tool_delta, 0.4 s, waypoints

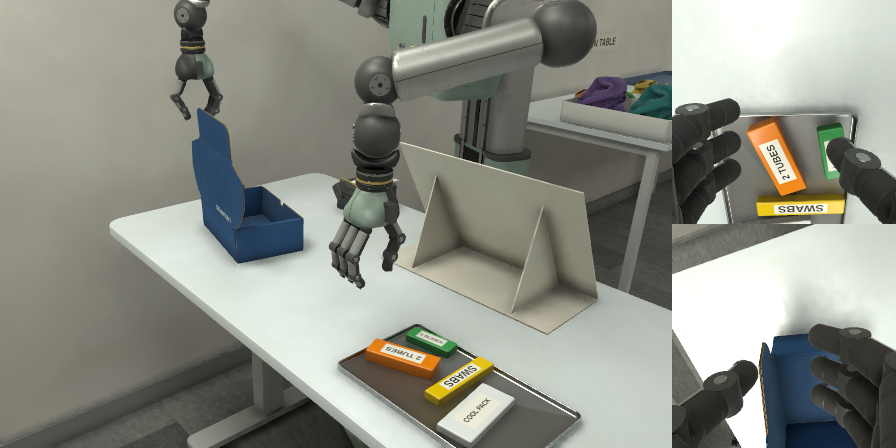R -341 344 1538, 0 100 0, 89 0 46, 34, tips 0 -27 145, 23 25 146, 0 25 147, -23 25 147. L 66 469 935, 0 100 0, 82 0 57, 57, tips 0 38 145, 23 -37 146, 0 -37 146, -23 -37 146. Base. Camera 1361, 1 38 92, 100 -2 0

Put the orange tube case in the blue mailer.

R501501501500500500499t500500500i500500499m500500499r500500500 L395494503500499447501t500500500i500500500m500500500r500500500 B500500500
